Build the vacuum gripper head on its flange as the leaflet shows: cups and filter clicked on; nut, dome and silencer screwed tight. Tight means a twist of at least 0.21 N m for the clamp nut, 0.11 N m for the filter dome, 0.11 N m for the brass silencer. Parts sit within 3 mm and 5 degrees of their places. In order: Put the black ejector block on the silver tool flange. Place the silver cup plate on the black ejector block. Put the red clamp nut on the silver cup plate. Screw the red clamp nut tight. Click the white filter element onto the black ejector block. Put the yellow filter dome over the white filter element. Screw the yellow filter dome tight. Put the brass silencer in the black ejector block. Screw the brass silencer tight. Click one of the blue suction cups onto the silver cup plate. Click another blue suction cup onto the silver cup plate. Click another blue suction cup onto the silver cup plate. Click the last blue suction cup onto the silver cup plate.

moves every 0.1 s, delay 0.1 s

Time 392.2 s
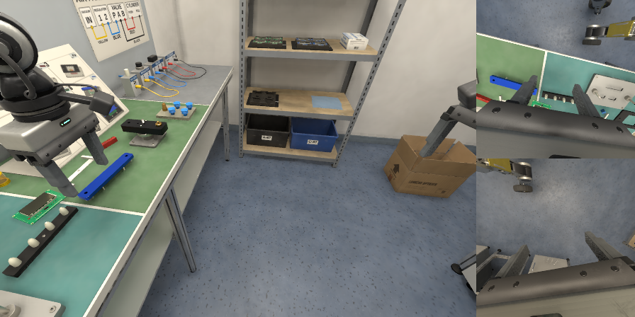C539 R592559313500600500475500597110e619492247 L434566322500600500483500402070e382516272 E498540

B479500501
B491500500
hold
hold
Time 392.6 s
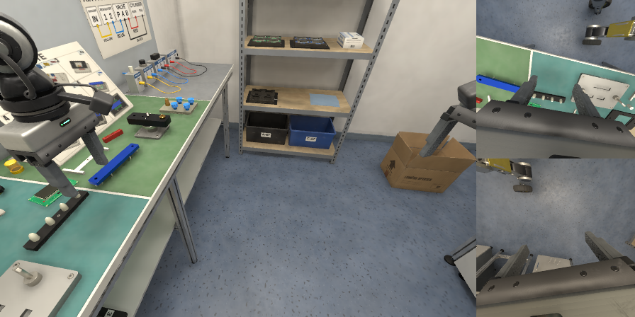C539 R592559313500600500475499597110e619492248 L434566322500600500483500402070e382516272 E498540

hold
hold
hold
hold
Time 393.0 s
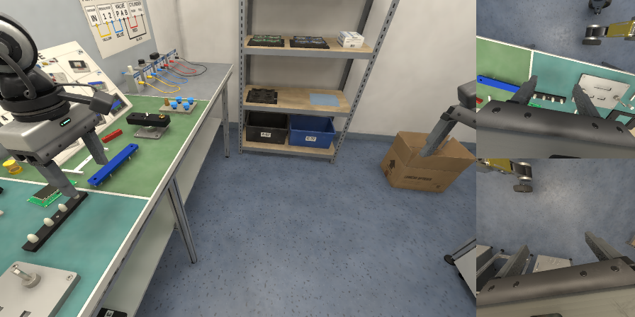C539 R592559313499600500475500597110e619492247 L434566322500600500483500402070e382516272 E498540

E502500
E518503
E547507
E581512
E606515
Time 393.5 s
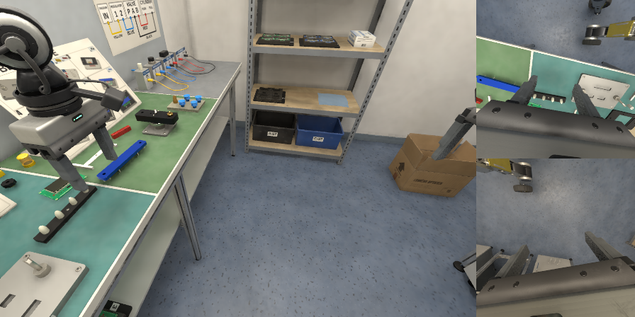C540 R597559307500600500481500598110e620492239 L440566326500600500476500403070e385516280 E502541

E615516
E604515
E575511
hold
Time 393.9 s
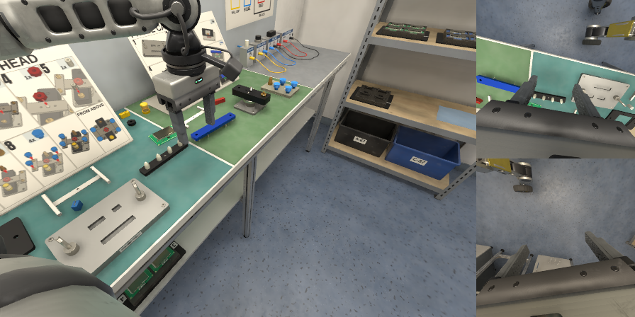C544 R619558258500600500526500596110e610491187 L487565344500600500436500423070e417515327 E528545

hold
hold
hold
hold
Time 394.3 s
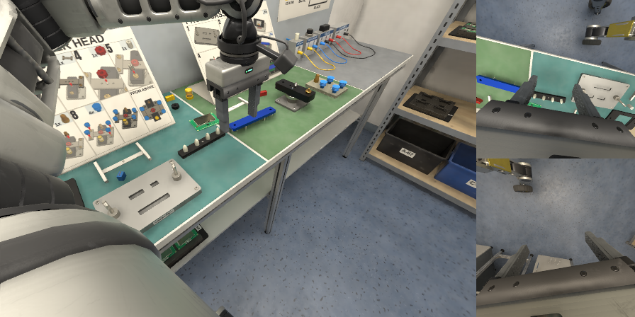C545 R621558241500600500540500592110e602490172 L503565346500600500425500433070e431515338 E536546

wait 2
L496501500
L489502500
L473503501
L457505502
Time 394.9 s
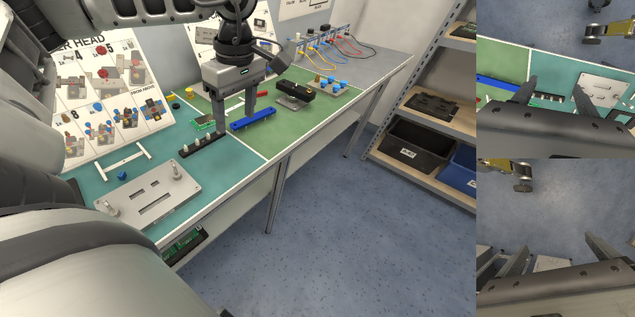C545 R621558241500600500540500592110e602490172 L500566346500600500425500434070e429516338 E536546

L443507503
L436509503
L432510502
L431511500500500501488
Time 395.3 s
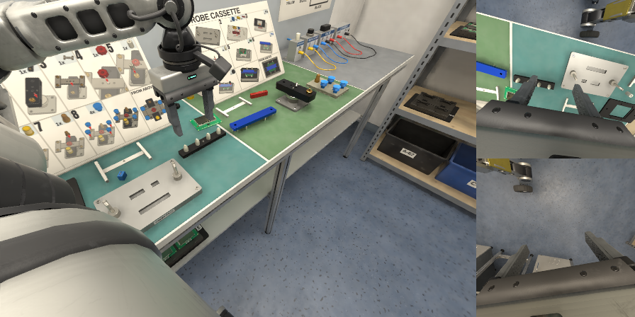C545 R621558241500600500540500592110e602490172 L475569347501600500425501433070e410524327 E536546

L431511499
L431510498e469528448
L431511497e475522447
L431511495e479507446
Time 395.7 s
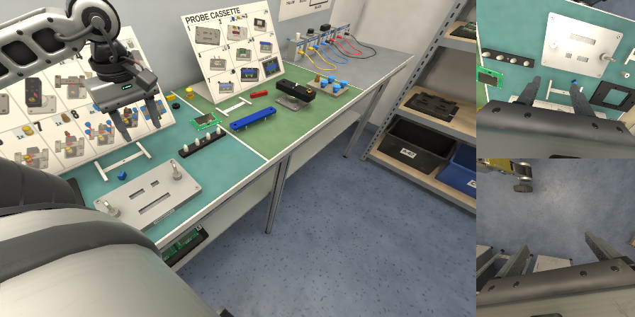C545 R621558241500600500540500592110e602490172 L445573347501600500425501433058e392535305 E536546

L430510493e482490445
L431508492e487486449
L433507490e493491457
L434508489e496498461
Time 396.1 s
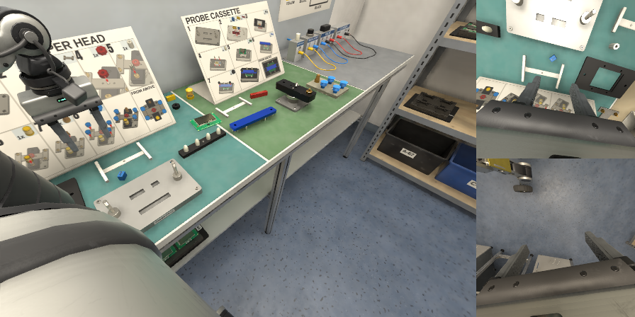C545 R621558241500600500540500592110e602490172 L416577344500600500425500433058e385535282 E536546

L434509486e499502467
L435509484e501503472
Re500499500 L436510480e501501475
L436511478e502502478
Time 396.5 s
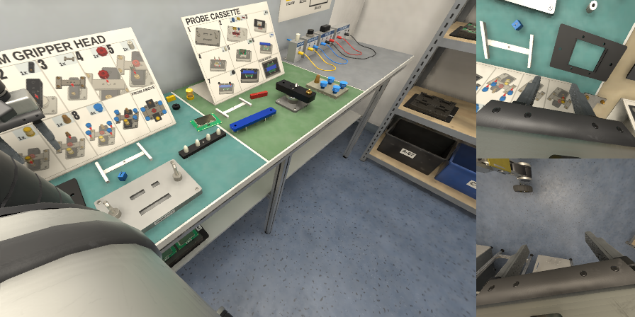C545 R621559241500600500540500592110e602491172 L388582338501600500425501433058e384536268 E536546

L436509477500501501500e502502483
L437509478e501499491
L443510479e500501498
L453509482
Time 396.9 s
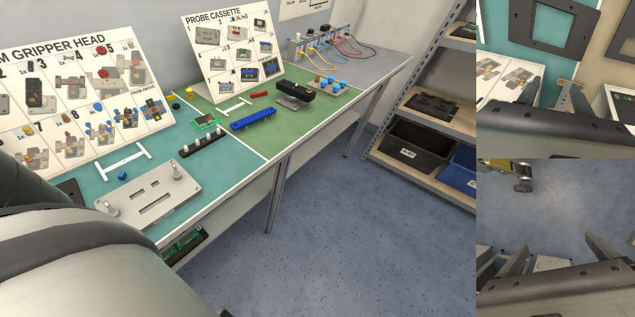C545 R621558241500600500540500592110e602490172 L360585328500600500425500434058e384535261 E536546

L469508488
L484505495
L495502500
hold
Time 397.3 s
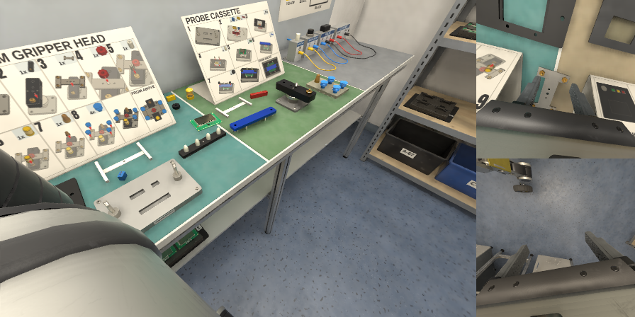C545 R621558241500600500540500592110e602490172 L348588324500600500425500434058e384535261 E536546

hold
hold
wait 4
L501500502 B499500500
L502500503 B497500500
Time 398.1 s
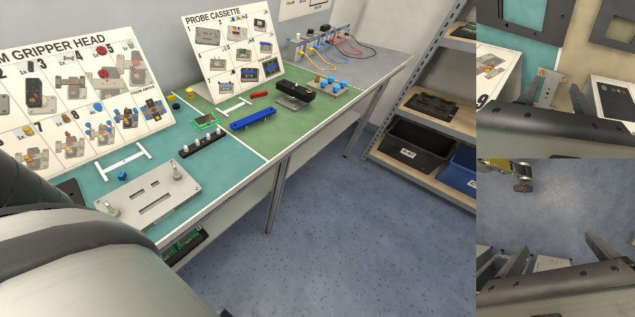C545 R621558241500600500540500592110e602490172 L349588324500600500425500434058e384535261 E536546

L503500504 B495500500
L504500505 B493500500
L506500507 B491500500
L507500509 B490500500
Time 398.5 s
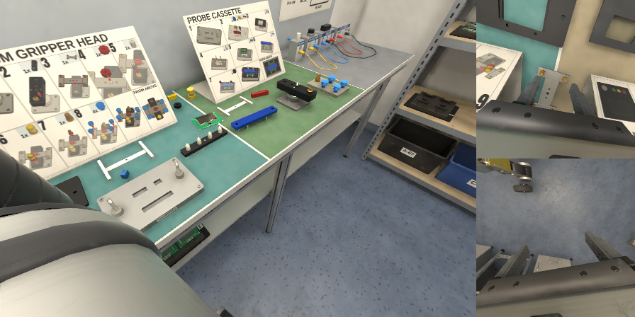C545 R621558241500600500540500592110e602490172 L350588326500600500425500434058e384535262 E536546

L507500510 B489500500
L507500511 B487500500
L508500511 B486500500
L508500511 B485500500
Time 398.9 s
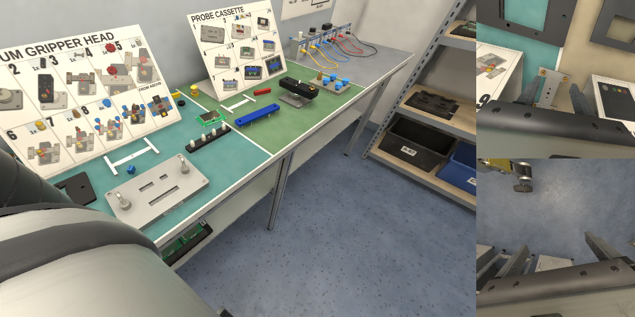C545 R621558241500600500540500592110e602490173 L353588330500600500425500434058e384535265 E536546

L509500512e500504507 B485500500
L510500513 B484500500
L510500513 B484500500
L510500513 B484500500
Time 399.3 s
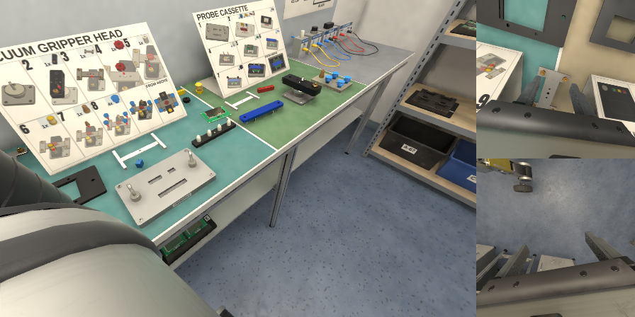C545 R621558241500600500540500592110e602490173 L357588336500600500425500434058e384535269 E536546

L510500513 B484500500
L510500514 B483500500
L509500513 B484500500
L508500512 B485500500
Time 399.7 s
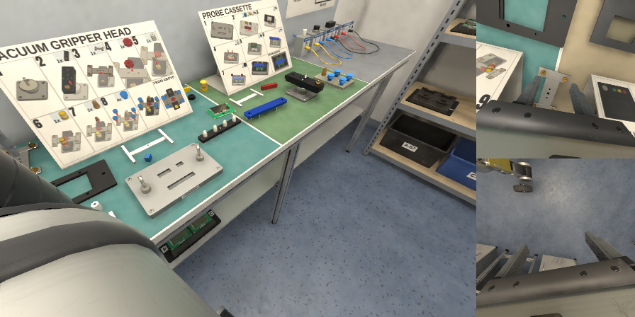C545 R621558241500600500540500592110e602490173 L362588341500600500425500434058e384535273 E536546

L509500512 B486500500
L508500511e501503507 B487500501
L507500509 B488500501
L506500508 B489500500
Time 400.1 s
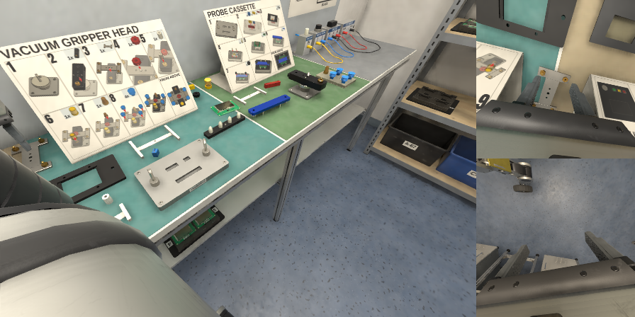C545 R621558241500600500540500592110e602490173 L365588346500600500425500434058e384535277 E536546

L506500508 B490500499
L505500507 B492500500
L504500505 B494500500
L503500503 B496500500
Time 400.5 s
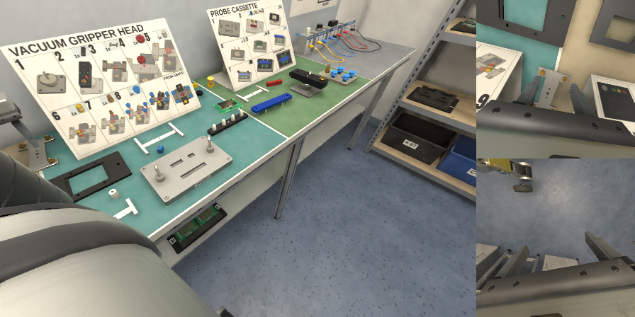C545 R621558241500600500540500592110e602490172 L368588349500600500425500434058e384535279 E536546

L502500502 B497500500
hold
hold
hold
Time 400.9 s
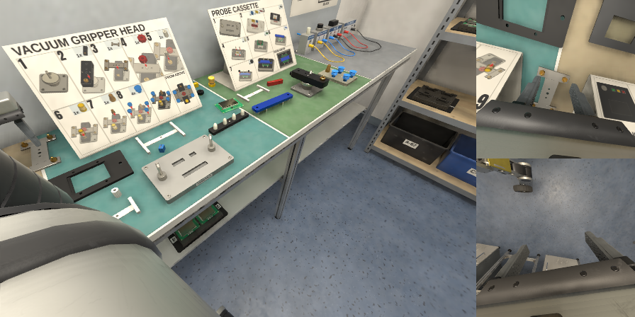C545 R621558241500600500540500592110e602490172 L368588350500600500425500434058e384535279 E536546

L498502502
L495505506500501500500
L490511515500503500500
L484517523500504500500
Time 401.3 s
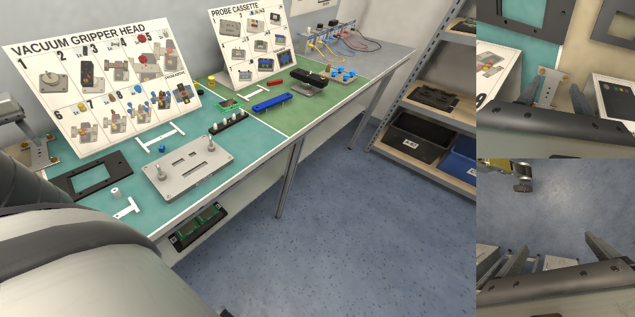C545 R621558241500600500540500592110e602490172 L367590352500600500424500435058e384535281 E536546

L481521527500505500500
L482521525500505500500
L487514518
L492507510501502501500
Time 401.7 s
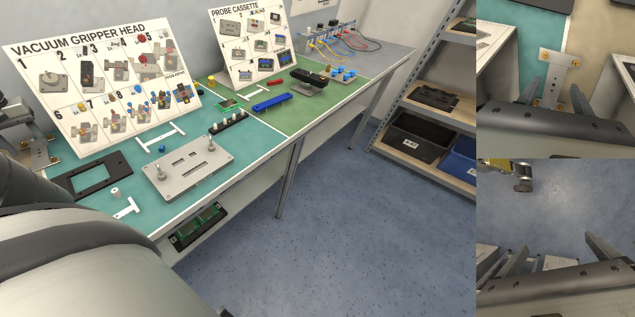C545 R621558241500600500540500592110e602490172 L360598362500600499420500440058e388535295 E536546

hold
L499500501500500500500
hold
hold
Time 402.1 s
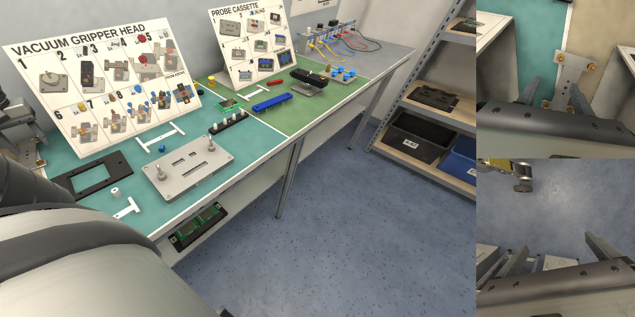C545 R621558241500600500540500592110e602490172 L358599364500600500419500441058e390535300 E536546

hold
hold
L498502498
L497503497500501500500
L496503496
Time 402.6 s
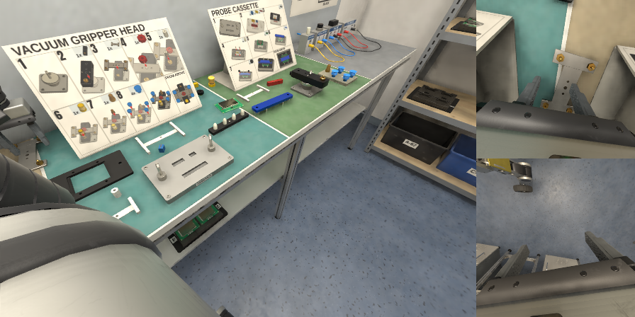C545 R621558241500600500540500592110e602490172 L358599363500600500419500441058e390535300 E536546

L496502497
L496502497
L496502497500501500500
L496502497
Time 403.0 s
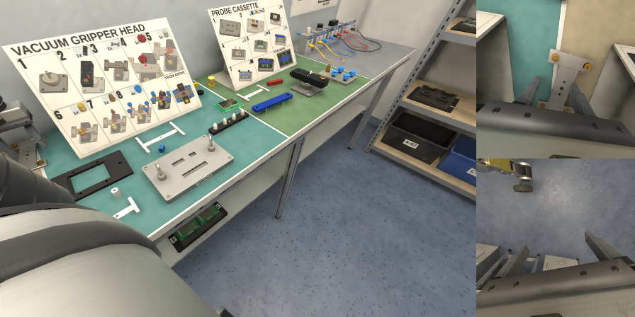C545 R621558241500600500540500592110e602490172 L356600362500600500419500442058e389535299 E536546

L498503498
L500505499
L500505499
L500505499e500506499
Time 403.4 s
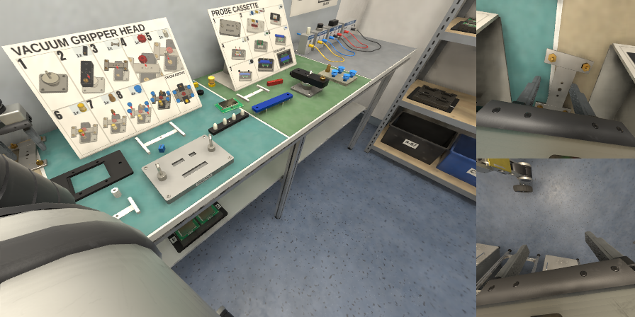C545 R621558241500600500540500592110e602490172 L355602361500600500418500442058e389535299 E536546

L500505500e501505499
L500505500
L500505500
L500505500
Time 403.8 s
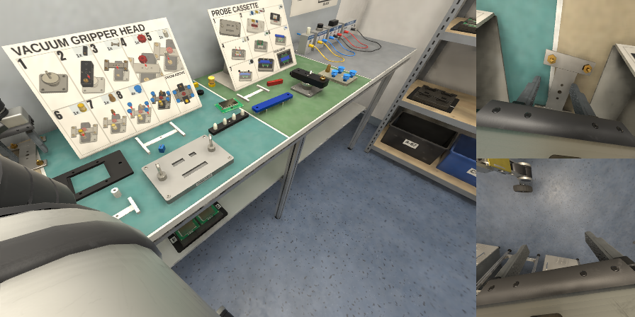C545 R621558241500600500540500592110e602490172 L355604361500600500418500442058e390537299 E536546

L500505500
L500505500
L500500500
hold
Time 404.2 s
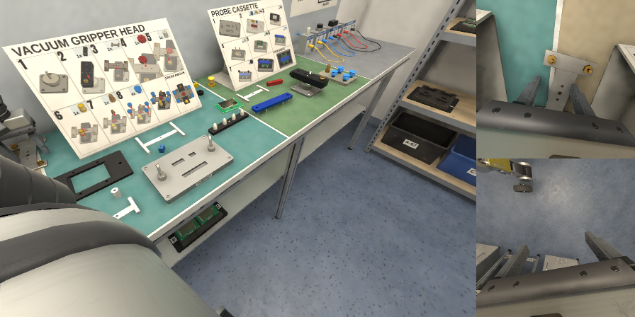C545 R621558241500600500540500592110e602490172 L355605361499600500418499442058e390537300 E536546

hold
hold
hold
hold
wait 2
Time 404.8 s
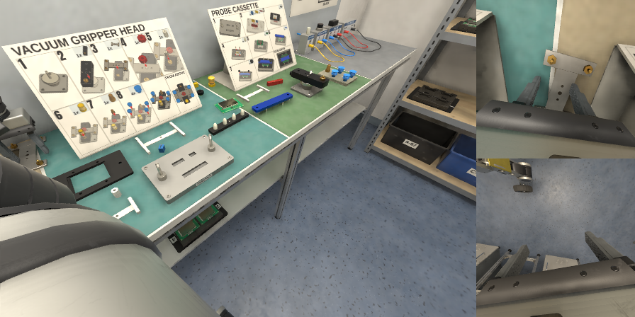C545 R621558241500600500540500592110e602490172 L355605361500600500418500442058e390537299 E536546

L500496500
L500490500
L500482500
L501478500
L501483500
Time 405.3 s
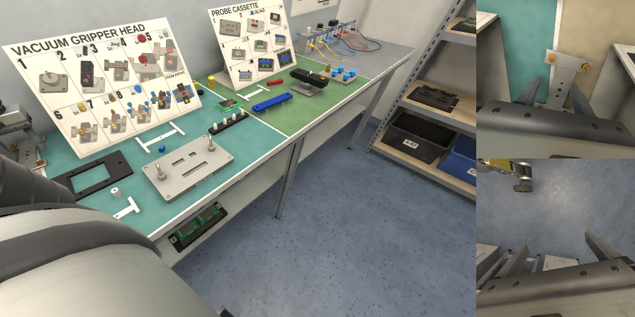C545 R621558241500600500540500592110e602490172 L355601361500600500418500442058e389536298 E536546

L500492500
hold
L500500501
hold
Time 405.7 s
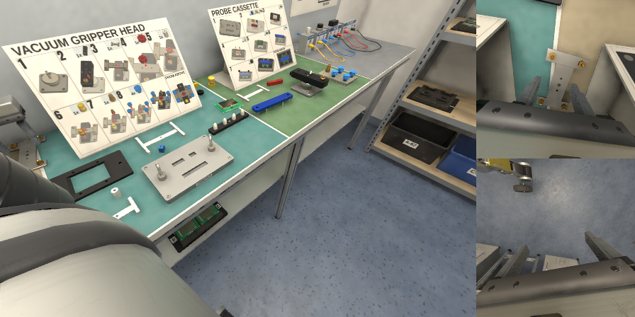C545 R621558241500600500540500592110e602490172 L356596361500600500418500442058e389534297 E536546

hold
hold
L498501499501501500500
L495502498
L494503498500502500500
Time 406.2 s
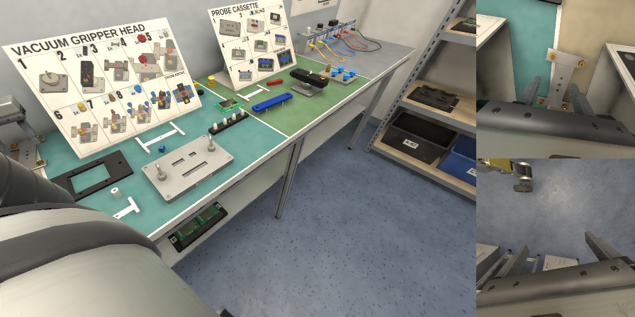C545 R621558241500600500540500592110e602490172 L355596361500600500418500443058e389534297 E536546

L495503499
L497502500
hold
hold
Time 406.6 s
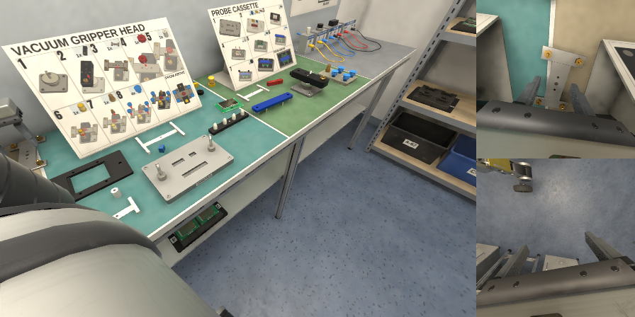C545 R621558241500600500540500592110e602490172 L353597361500600500417500444058e389535298 E536546

L500500500500501500460
L500500499500501500460
L500500499500500500460
L500500500500499500474
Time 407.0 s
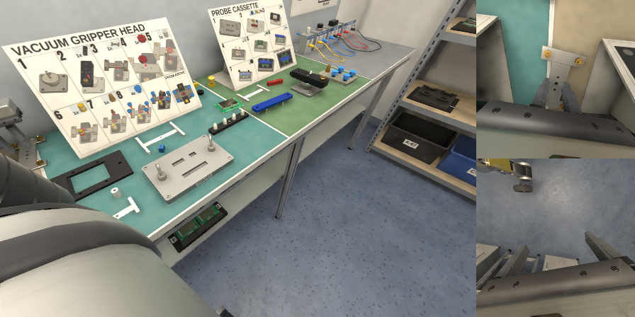C545 R621558241500600500540500592110e602490172 L353597360500600500416500445017e389535298 E536546

hold
hold
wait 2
L500500500500500500540
L500500500500500500540
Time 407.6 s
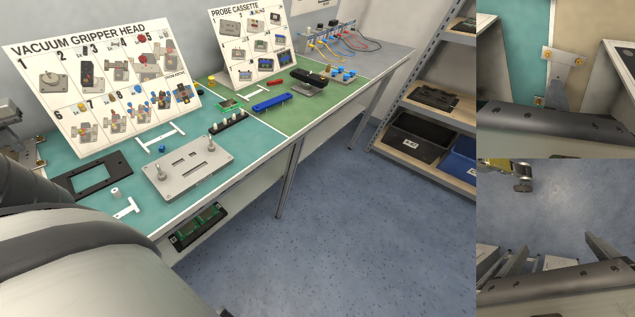C545 R621558241500600500540500592110e602490172 L353597361500600500417500444000e389535298 E536546

L500500500500500500540
L500500500500500500517
hold
hold
